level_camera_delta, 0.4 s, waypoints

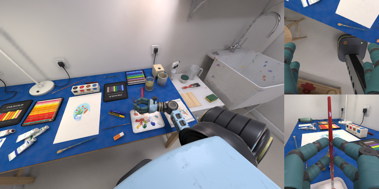R -41 488 340, -99 0 10, 10 0 99, 3, tips 19 -11 131, 19 9 131, -19 10 131, -19 -10 131. L -503 209 79, 0 100 0, 83 0 56, 112, tips 19 66 131, 19 -66 131, -19 -66 131, -19 66 131. Base. Head -34 49. Camera 613, 0 75 66, 100 0 0

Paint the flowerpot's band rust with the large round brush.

R501500494500500500497t500502499i500495498m500496499r500504498 L500500500500500500500
